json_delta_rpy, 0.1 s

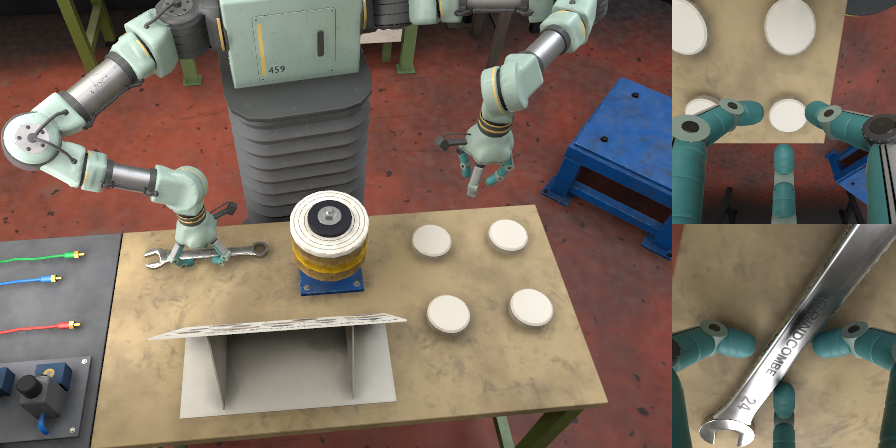R 312 -269 800, 3 -1 -100, 99 -11 3, 47, tips 0 -31 132, 27 16 132, -28 16 133. L 405 310 1039, 0 0 -100, -92 -40 0, 38, tips 0 27 147, 24 -13 147, -23 -13 147. Base. Camera 1101 -131 1936, -58 13 -80, 21 98 0

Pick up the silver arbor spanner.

{"right": {"position": {"x": 0.5, "y": 0.7, "z": 0.2}, "grip": 0.34}}
